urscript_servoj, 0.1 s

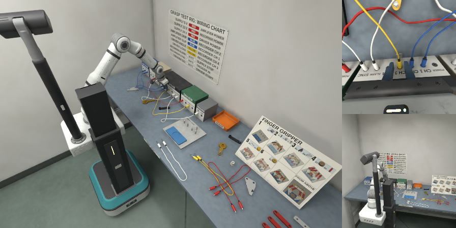R joints 85 39 103 -3 19 5, 106 -614 80, 1 -34 -94, 100 4 0, 28. Torso joints 519. Base. Camera -1013 105 1015, 60 -42 -68, -56 -83 1
servoj([1.4908, 0.6789, 1.7911, -0.0485, 0.3269, 0.0793])
rq_move(191)
set_torso([0.519])
set_base([0.000, 0.000, 0.0000])

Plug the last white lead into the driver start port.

servoj([1.5295, 0.5580, 1.9231, 0.1592, 0.3225, -0.3023])
